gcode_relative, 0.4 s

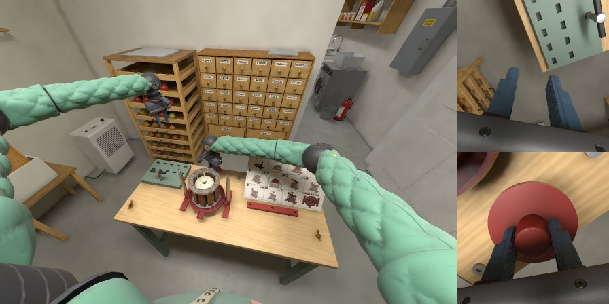R 756 218 81, 1 0 -100, 49 87 0, 35. L 819 506 351, 0 0 -100, -81 58 0, 32. Camera 150 22 799, 73 12 -67, 17 -99 0

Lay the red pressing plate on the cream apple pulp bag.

T1 G91 G1 X-10.3 Y0.1 Z90.9 A0.0 B0.0 C0.0 S0.0
T2 G91 G1 X-0.3 Y-0.2 Z0.3
